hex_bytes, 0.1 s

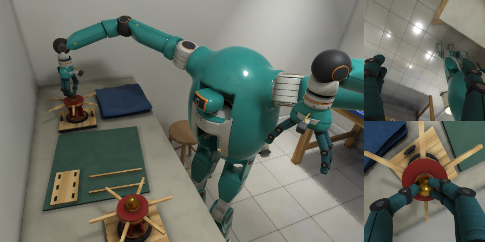R -519 622 1112, 1 100 -2, -20 -2 -98, 15, tips 0 -17 145, 12 13 146, -12 17 146. L 316 425 493, 0 100 0, -74 0 67, 126, tips 0 75 145, 12 -74 147, -12 -74 147. Base. Camera 792, 2 57 82, 100 -4 0

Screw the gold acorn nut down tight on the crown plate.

7FE8058067F47FC900FF3800800800800800800800800800800800800800800800000800800800800800800800800800800800800
